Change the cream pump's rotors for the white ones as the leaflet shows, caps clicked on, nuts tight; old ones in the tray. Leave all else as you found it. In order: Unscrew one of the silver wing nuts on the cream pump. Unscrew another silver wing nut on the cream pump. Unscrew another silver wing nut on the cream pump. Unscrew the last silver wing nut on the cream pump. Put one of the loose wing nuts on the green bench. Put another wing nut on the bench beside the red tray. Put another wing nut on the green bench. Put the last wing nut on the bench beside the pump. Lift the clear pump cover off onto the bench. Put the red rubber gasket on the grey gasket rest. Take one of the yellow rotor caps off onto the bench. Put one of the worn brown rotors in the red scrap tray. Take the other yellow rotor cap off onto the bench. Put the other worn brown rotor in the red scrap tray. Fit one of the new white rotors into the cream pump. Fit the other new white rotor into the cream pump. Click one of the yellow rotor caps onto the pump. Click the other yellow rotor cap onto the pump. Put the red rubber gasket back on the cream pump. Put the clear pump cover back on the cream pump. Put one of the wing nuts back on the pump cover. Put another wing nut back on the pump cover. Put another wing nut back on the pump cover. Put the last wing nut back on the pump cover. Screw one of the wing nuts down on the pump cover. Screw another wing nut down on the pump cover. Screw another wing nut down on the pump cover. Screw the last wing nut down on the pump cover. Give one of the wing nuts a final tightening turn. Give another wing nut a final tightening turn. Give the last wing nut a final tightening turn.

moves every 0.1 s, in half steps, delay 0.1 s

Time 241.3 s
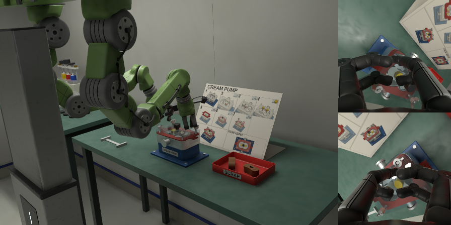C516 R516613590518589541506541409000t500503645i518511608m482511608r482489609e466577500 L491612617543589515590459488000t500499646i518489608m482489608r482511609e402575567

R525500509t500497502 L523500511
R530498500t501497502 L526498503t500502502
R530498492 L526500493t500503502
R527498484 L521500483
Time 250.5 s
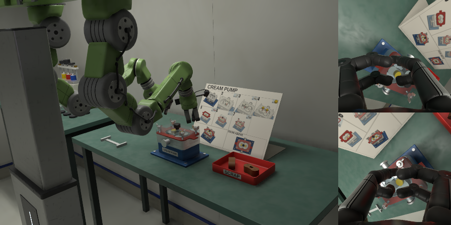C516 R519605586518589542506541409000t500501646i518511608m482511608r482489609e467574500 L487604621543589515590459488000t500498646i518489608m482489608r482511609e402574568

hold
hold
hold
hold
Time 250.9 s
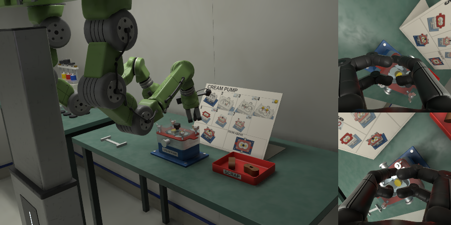C516 R519605586518589541506541409000t500500647i518511608m482511608r482489609e467574500 L487604621543589515590459488000t500500647i518489608m482489608r482511609e402574568

hold
R498496498
hold
R498498498
hold
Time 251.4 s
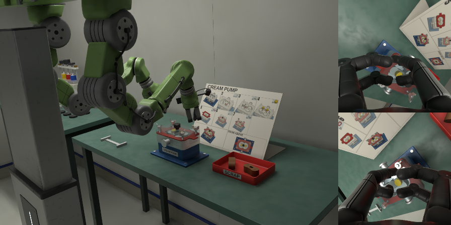C516 R519605586518589541506541409000t500500647i518511608m482511608r482489609e467574500 L487604621543589515590459488000t500500647i518489608m482489608r482511609e402574568

hold
Lt500502501i500500502m500499502r500501502
Lt504517505i500493517m500493517r500507516
Lt507540507i500472535m500472535r500528535
Lt512559502i500448535m500448535r500552535
Lt514555495i500445520m500445520r500555520
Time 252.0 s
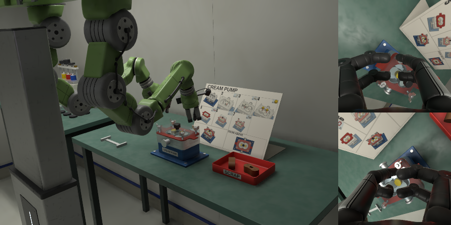C516 R519605586518589541506541409000t500500647i518511608m482511608r482489609e467574500 L487604621543589515590459488020t504517652i518481626m482481627r482518627e402574568

Lt510535493
Lt506517494
Lt503506498i500495499r500505499
hold
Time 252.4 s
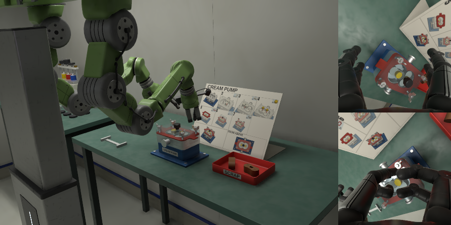C516 R519605586518589541506541409000t500500647i518511608m482511608r482489609e467574500 L487604621543589515590459488126t517572648i518428647m482428647r482572647e402574568

Rt501498501i500500502m500500502r500499502
Rt504483506i500507517m500506517r500493517
Rt509460507i500528535m500528535r500472535
Rt513441502i500552535m500552535r500448535
Rt513446495i500555520m500555520r500445520
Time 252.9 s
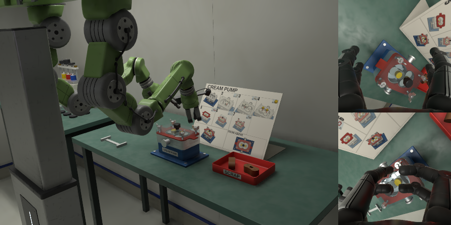C516 R519605586518589541506541409020t504483653i518519626m482518627r482482627e467574500 L487604621543589515590459488126t519574647i518426646m482427647r482574646e402574568

Rt509465493
Rt506483494m500517498r500483498
Ri500505499m500505499
hold
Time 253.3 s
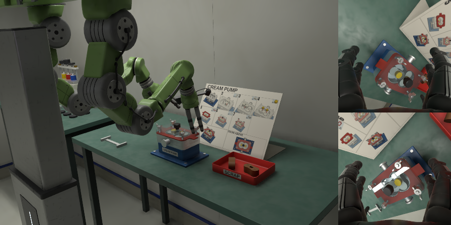C516 R519605586518589541506541409126t518428647i518573647m482573647r482427647e467574500 L487604621543589515590459488126t519574647i518426646m482427647r482574646e402574568

R498498498498502500500t500505500i500495500m500495500r500504500 L498498496500498500500t500495500i500505500m500504500r500495500
R498498500496506502500t500511500i500489500m500489500r500510500 L498498492498490504500t500490500i500511500m500510500r500490500
R500496502494512504500t500513500i500488500m500488500r500512500 L497496486496482508500t500489500i500512500m500511500r500488500
R500494504490518505500t500510500i500489500m500489500r500511500 L497494480495476510500t500491500i500512500m500510500r500489500
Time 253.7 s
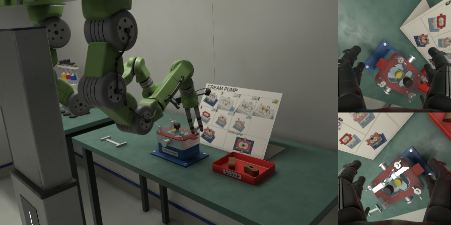C516 R519605586518590539502539408115t518434647i518565647m482566647r482434647e468573501 L487604620540590516592461493116t519567647i518434647m482434647r482566647e402573568

R500494504488520507500t500506500i500489500m500489500r500511500 L495494476495470512500t500493500i500512500m500510500r500489500
R498496504486522509500t500504500i500489500m500489500r500511500 L495494474493466514500t500494500i500512500m500510500r500489500
R498496504486524509500t500504500i500489500m500489500r500511500 L494496472491466515500t500495500i500512500m500510500r500489500
R500498504486524509500t500506500i500489500m500489500r500511500 L494496472489466513500t500494500i500512500m500510500r500489500
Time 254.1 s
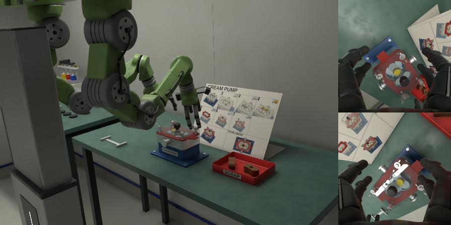C516 R519604587518594528486531406093t518443647i518552647m482552647r482447647e471570508 L485603616527594519594470516092t519557647i518448647m482446647r482553647e406571568

R500500504487524511500t500508500i500488500m500489500r500511500 L492498472489466513500t500493500i500512500m500511500r500488500
R500502504487524511500t500509500i500488500m500489500r500511500 L493500474489466513500t500492500i500512500m500511500r500488500e518480503
R500502504487524511500t500509500i500488500m500488500r500512500 L493504474487466511500t500491500i500512500m500511500r500488500
R498504504489524513500t500509500i500488500m500488500r500512500 L493506474487466511500t500491500i500512500m500512500r500488500
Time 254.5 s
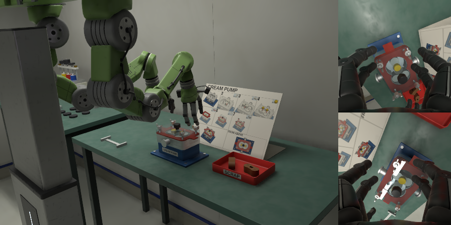C516 R520605587515598515467519408070t518453647i518539647m482540647r482460647e474566515 L484603610514598517589480542070t519548647i518462647m482459647r482539647e409568568

R498504504489524513500t500508500i500488500m500488500r500512500 L493506474486466509500t500491500i500512500m500512500r500488500
R500506504489524513500t500510500i500488500m500487500r500512500 L493508474486466509500t500491500i500512500m500512500r500488500
R500506504491522513500t500512500i500494500m500493500r500511500 L493508476484468507500t500488500i500505500m500513500r500493500
R500508502493520512500t500512500i500494500m500494500r500506500 L493510476484468507500t500488500i500505500m500506500r500494500
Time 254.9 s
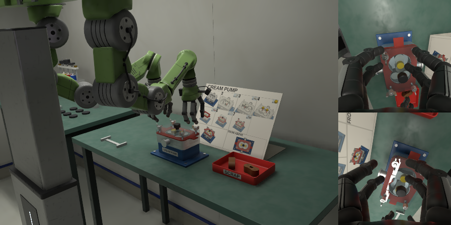C516 R520606589507600505449508414045t518464647i518525647m482525647r482474647e478563521 L482605605504600509576491564044t519537647i518476647m482472647r482525647e412567569

R500508502495518510500t500513500m500496500r500504500 L493508480488472505500t500487499m500506499r500496500
R500508500496514508500t500504499i500492498m500492498r500508498 L495506484490480503500t500497499i500505499m500505499r500495499
R498506500496508504500t500502500i500498500m500498500r500502500 L495506488494488502500t500492497i500514495m500515495r500485495
R498502500498504502500t500501500i500499500m500499500r500501500 L496504494496494500500t500496500i500501500m500501500r500499500
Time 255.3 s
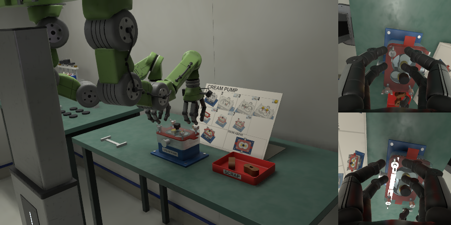C516 R520608589501600501440501420027t518477647i518520647m482520647r482480647e480562524 L481607602501600501564499577029t519525647i518480647m482479647r482521647e413566570

Rt500510498i500491497m500491497r500509497 Lt500495499i500504499m500504499r500496499
Rt500501500i500501500m500501500r500498500 L498500498500500500500t500502501i500493502m500493502r500507502
Rt500501500 Lt500499500
Lt500499501
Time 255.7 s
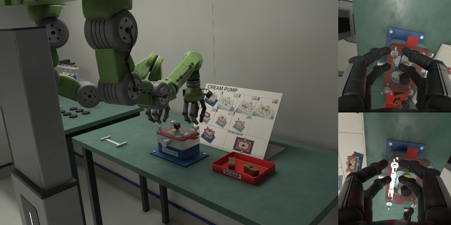C516 R520608589500600500438500421017t518482646i518514645m482514645r482486645e481561524 L481608601500600500562500579020t519521646i518485645m482484645r482516645e413567570

Li500498501
R498502498 L500502498500504500500
R500512496500498500500 L498512498500512500500
R500522496 L498520498500518500500
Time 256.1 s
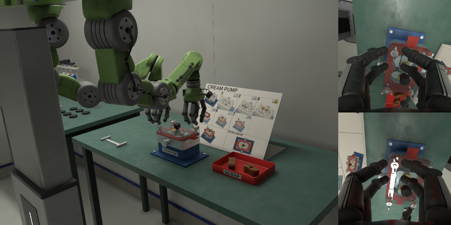C516 R520609589500600500438500421024t518480646i518519646m482519646r482480646e481562524 L481608601500600500563500578024t519520647i518480647m482480646r482520646e413567570

R500522498502498500500 L498520498500520500500
R500518498t500504500i500496500m500496500r500504500 L498516498500518500500t500495500i500505500m500504500r500496500
R500512498m500495500r500505500 L498512500
R500508498t500504500i500496500 L500508500t500495500i500505500m500504500r500496500
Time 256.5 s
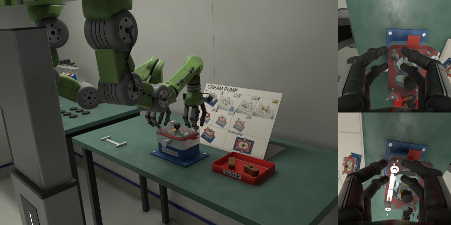C516 R520613589500600500440500420022t518481646i518519646m482519646r482481647e481564524 L481612601500600500573500569022t519519647i518481647m482480646r482519646e412568570

Rt500504500i500496500m500495500r500505500 Lt500495500i500505500m500505500r500496500
Rt500504500i500496500m500495500r500505500 Lt500495500i500505500r500496500
Rt500504500i500496500m500495500r500505500 L498498498t500495500i500505500m500505500r500496500
R498498498t500504500i500495500m500495500r500505500 Lt500495500i500505500m500505500r500496500
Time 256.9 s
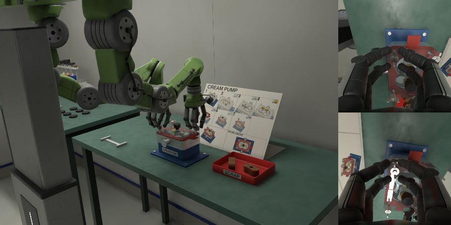C516 R520614589500600500439500420012t518486646i518514646m482513647r482487647e481564523 L481614601500600500573500568008t519512647i518487647m482486646r482514646e412569570

Rt500504500i500495500m500495500r500505500 Lt500495500i500505500m500505500r500496500
R498498498500514500500t500504500i500495500m500495500r500505500 L498498498500514500500t500495500i500506500m500505500r500496500
R498498498500550500500t500504500i500495500m500500499r500505500 L498498498500548500500t500500499i500501499m500505500r500496500
R498498498500582500500t500502499i500497499m500495498r500503499 L498500498500574500500t500498499i500503499m500503500r500499500
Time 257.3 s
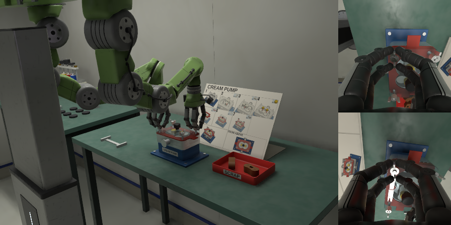C516 R520614589500600500436500423002t518490647i518509647m482509647r482492647e480564523 L481613601500600500576500565001t519507647i518490648m482491647r482510647e412569569

R498500498498594500500t500511495i500486493m500482491r500515492 L498500498500586498500t500491496i500515493m500510495r500488495
R498500498498594500500t500519489i500475485m500469483r500526484 L498500498500588498500t500482491i500527485m500521487r500476487
R498498498500594500500t500524486i500470480m500465477r500531479 L498500498500588500500t500477486i500537476m500530479r500466478
R498498498500596500500i500472482m500466479r500530481 L498498498500588500500i500536477m500528481r500467479
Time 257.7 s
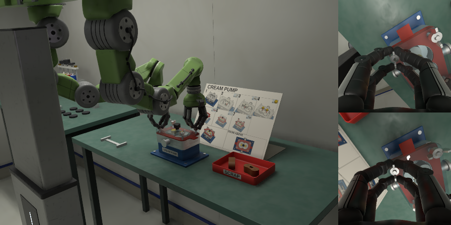C516 R521614589500600500403500476000t519491646i518506646m482509647r482494646e481566524 L481614600500600499599500511000t519505646i518490647m482495645r482510647e411566569

R498496498500596500500t500522487m500466478r500529481 L498498498500588500500t500479487m500527482
R498496500500596498500m500466479 L498496498500588498500m500526483
R500496500500596498500 L498496498500588498500t500480488r500468480
R500496498500596500500 L498496498500588500500
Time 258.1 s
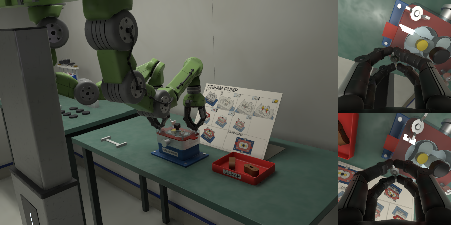C516 R521615589500600500411500545000t519491646i518505645m482509647r482495645e481569524 L481614600500600500586500449000t519503645i518490647m482497644r482510646e411563569

R500496498500598500500i500475484r500527483 L498496498500588500500
R502496498500584500500i500476483m500464478r500528481 L498496498500576500500t499483490m500521486r500464479
R504496496500546500500t497520489i500480486 L496494498500542500500t499488493m500518488
Rt498519489i500481487m500465479r500521484 Lt500494496i500524488m500508495r500476489
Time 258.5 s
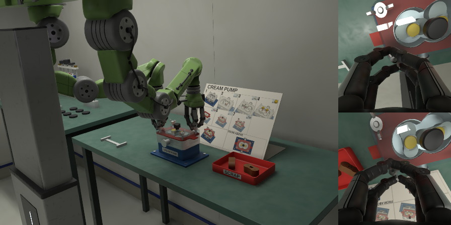C516 R521615589500600500458500591000t521493645i518498642m482511648r482501643e481571525 L481614600499600499541500409000t519496642i518489648m482505641r482514647e411561569

R502494494t498510494i500494495m500479488r500507494 Lt501500500i500505499m500498501r500495499
R502492494500500498500t498496499i500512502m500499496r500487501 L498490498t500502501i500500499m500496502r500501500
Rt498489501i500521505m500509499r500478504 Lt500503501i500499500m500495502
R502490494t498488501m500509499r500476505 L498492496t500503500i500499499m500495501r500500499
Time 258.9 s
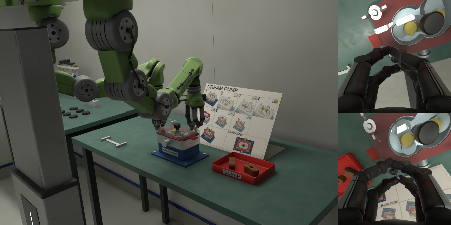C516 R521614589499600500465500594000t521490645i518503642m482513647r482498642e481571525 L481613600500600499536500407000t519497643i518487649m482503642r482518649e411560569

R502482494t498488502i500513503m500508500r500485504 L500484496t500504500i500499499m500496501r500500499
R500478496t498492501r500494501 L500478496t500512501i500496498m500489501r500504498
R500476498t498499500m500501500r500499500 L500474498500502500500t499517503i500493497m500484503r500509498
R498478500t499502500m500499500 L498478498t499515503m500484503r500508499
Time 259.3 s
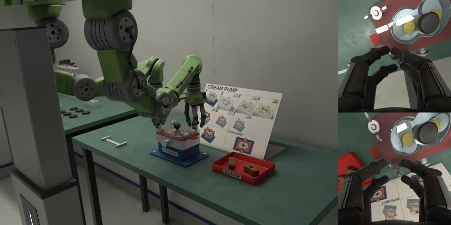C516 R521611588500600500465500594026t519478647i518519646m482521646r482479647e481570525 L481611600500600500536500407003t519503643i518483648m482497643r482519648e411559569

R498486500 L498488500500500500500t500510503i500497500m500489503r500503500
Lt500505501i500501500m500494501r500498500
L498498498m500497501r500495500
Lr500495500
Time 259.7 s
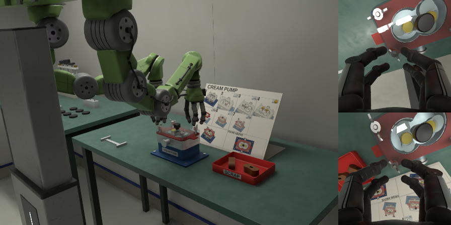C516 R521608589500600500464500593025t518480647i518520646m482521646r482480647e482568526 L481608600500600500535500407024t519519646i518479646m482482646r482524647e411558569

R498498496500496500500 L500498498500496500500t500501500i500501500
R496496494500490500500 L500496500500490500500m500499500
R494494492500482500500 L502494502500482500500
R491494490500474500500 L504492506500474500500
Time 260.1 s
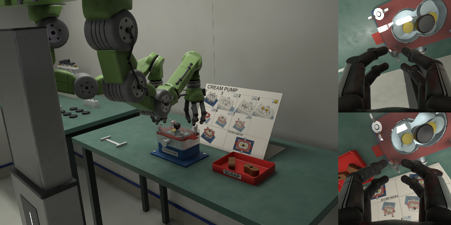C516 R521608588500600500459500591025t518480647i518520646m482520646r482480647e481568525 L481607600500600499540500408024t519520646i518480646m482480647r482520647e412558569

R491494490500470500500 L506494508502468500500
R489494491500466500500 L506494508502466500500
R489494491500464500500 L508494506500464500500
R489496491500464500500 L508494506500462500500
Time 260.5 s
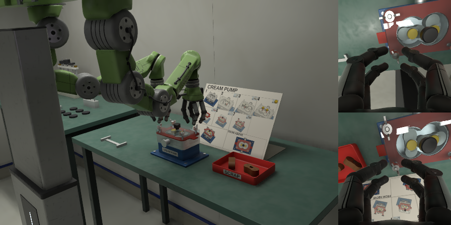C516 R520607587500600500442500581025t518480647i518520646m482520646r482480647e480568524 L483607602500600500558500418024t519520646i518480646m482480647r482520647e413558570

R489496491500466500500 L506496506500464500500
R489496491498464500500 L506496508500464500500
R489494491500464500500 L506496508500464500500
R489494489500464500500 L508494508500464500500
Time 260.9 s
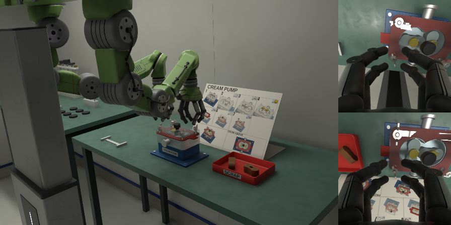C516 R517606585500600500420500560025t518480647i518520646m482520646r482480647e478567521 L485606604499600499580500440024t519520646i518480646m482480647r482520647e417559572

R489494489500464500500 L508494506502464500500
R489496491500464500500 L506496506502464500500
R489496491500466500500 L506496508500464498500
R489496489500466500500 L506496508500462498500
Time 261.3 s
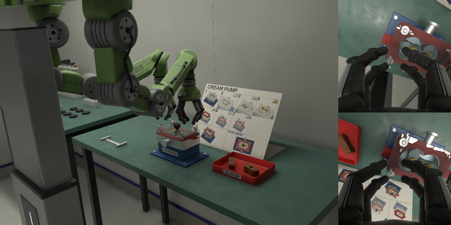C516 R515606584500600500408500540025t518480647i518520646m482520646r482480647e477566520 L487605606499600500592501461024t519520646i518480646m482480647r482520647e418559573

R489498489498464500500 L508496508500462500500
R489498489498464500500 L506498508500464500500
R489498491500464500500 L506500508500464500500
R489500491500464500500 L506500506500464500500
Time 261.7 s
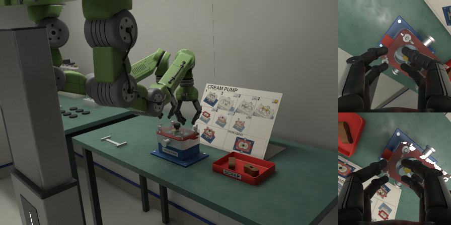C516 R513605581500600500401500511025t518480647i518520646m482520646r482480647e475565517 L489605608500600499600500491024t519520646i518480646m482480647r482520647e421560575

R489500491500464500500 L506500506502464500500
R489502489500464500500 L506500508502464500500
R489502491500466500500 L508500508500464500500
R489502491500466500500 L508502506500464500500
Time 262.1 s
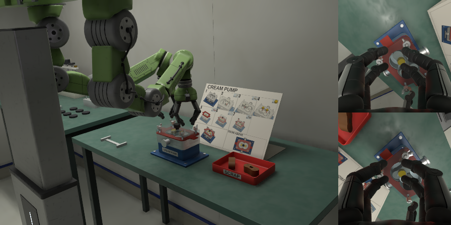C516 R511605580500600500401500487025t518480647i518520646m482520646r482480647e474565515 L490605610500600500599500515024t519520646i518480646m482480647r482520647e423561576

R491504490500464500500 L508502506500464500500
R489504489500464500500 L508502506500464500500
R489502489500464500500 L506502508500464500500
R489502489500464500500e493490488 L506502508502464498500
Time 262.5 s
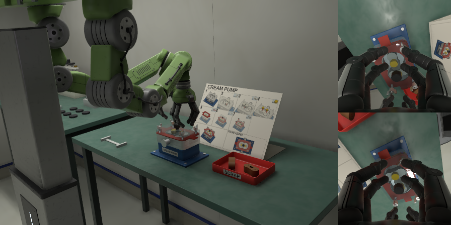C516 R509606578500600500408500462025t518480647i518520646m482520646r482480647e472564513 L493606611499600499591501541024t519520646i518480646m482480647r482520647e426562577

R487502491500464500500 L506502508502462498500
R487502491500466500500 L506502506500462500500
R489502491500466500500 L506502506500464500500
R491504490500468500500 L506502508500468500500
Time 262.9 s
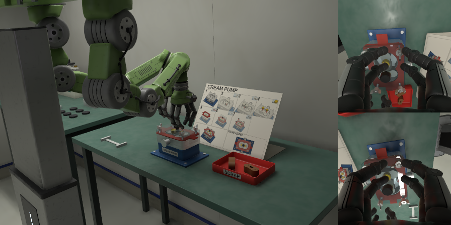C516 R507607576500600500421500439025t518480647i518520646m482520646r482480647e471563510 L494606613500600500576500565024t519520646i518480646m482480647r482520647e427563579

R492502492500472500500 L506502506500472500500
R492504494500478500500 L504502504500478500500
R496504496500486500500 L502502502500486500500
hold
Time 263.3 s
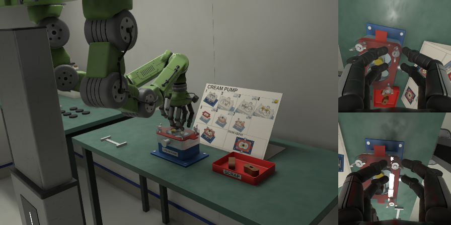C516 R505608575500600500437500423025t518480647i518520646m482520646r482480647e469563508 L496607615500600500560501580024t519520646i518480646m482480647r482520647e430564580

hold
R498498498
hold
hold
R498498498500460500500
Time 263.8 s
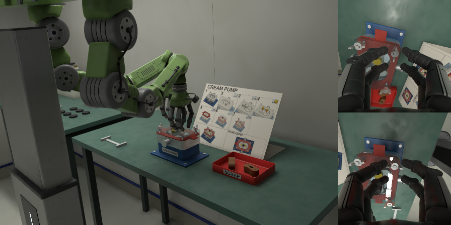C516 R505608575500600500438500422025t518480647i518520646m482520646r482480647e469563508 L496607615500600499559501581024t519520646i518480646m482480647r482520647e430564580

R498498498500420500500
R498500498500404500500
R498500498500402500500
R498498498500402500500
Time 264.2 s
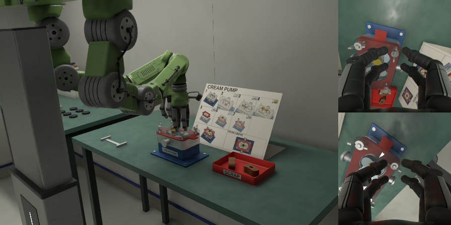C516 R505608574500600499498499400025t518480647i518520646m482520646r482480647e469560507 L496607615499600499559501581024t519520646i518480646m482480647r482520647e430564580

R498498498502404500500
R500498498502404500500
R500502498500410500500e502496502 L498502498
R498510500500442500500 L498510498502508498500
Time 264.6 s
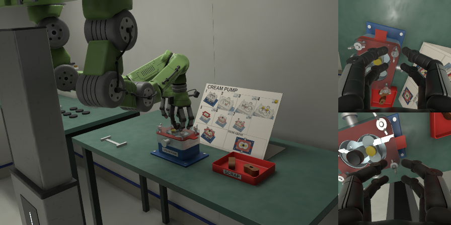C516 R505609573500600500563500422025t518480647i518520646m482520646r482480647e469557507 L496608615500600499559501581024t519520646i518480646m482480647r482520647e430564580

R498520500 L500520498502518498500
R498522500 L500522498500524500500
R498520500t500503500i500498500m500498500r500503500 L500520498500524500500t500498500i500502500m500503500r500497500
R498514498t500505500i500495500m500495500r500505500 L498514498t500496500i500504500m500505500r500495500
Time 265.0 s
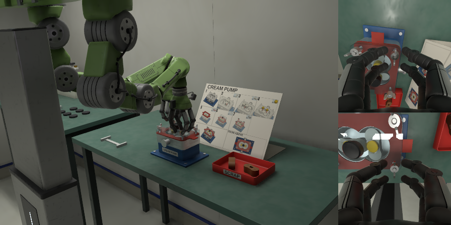C516 R505613574500600500570500428024t518480647i518520646m482520646r482480647e469559507 L496612615500600500570500571023t519520646i518480646m482480647r482520647e429566580

R498508498t500505500 L498508498500504498500t500496500m500505500r500495500
Rt500505500i500495500m500495500r500505500 L498504498t500496500i500504500m500505500r500495500
R498500498t500505500i500495500m500495500r500505500 L496502498500500500500t500496500i500504500m500505500r500495500
Rt500505500i500495500m500495500r500505500 Lt500496500i500504500m500505500r500495500
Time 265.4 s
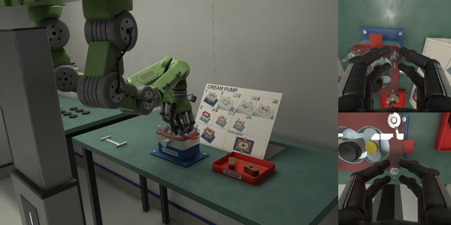C516 R505614574500600500570500428013t518486647i518515647m482515646r482485647e469560507 L496614615501600500572500570015t519515646i518484646m482486647r482514647e428567579

Rt500505500i500495500m500495500r500505500 Lt500496500i500504500m500505500r500495500
Rt500505500i500495500m500495500r500505500 Lt500496500i500504500m500505500r500495500
R498498498500504500500t500505500i500495500m500495500r500505500 L500498500500508500500t500496500i500504500m500505500r500495500
R498498498500522500500t500501500i500495500m500495500r500503500 L498498498500542500500t500496500i500504500m500505499r500500499
